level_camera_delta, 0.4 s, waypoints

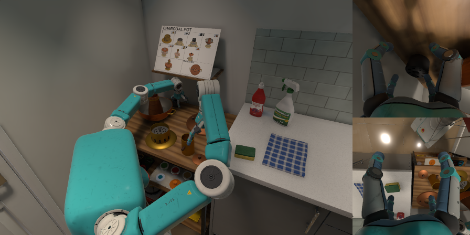R 86 539 605, 0 100 0, -29 0 96, 126, tips 0 -73 123, 72 0 123, 0 72 123, -72 0 123. L -17 818 1367, 9 92 39, -18 40 -90, 94, tips 0 54 124, 54 0 123, 0 -53 123, -53 0 123. Base. Camera 882, -3 58 81, 100 6 0

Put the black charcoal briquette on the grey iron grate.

R500501500t500500500m500500500 L476500531500500500501t500500500i500500500m500500500r500500500 B500500500
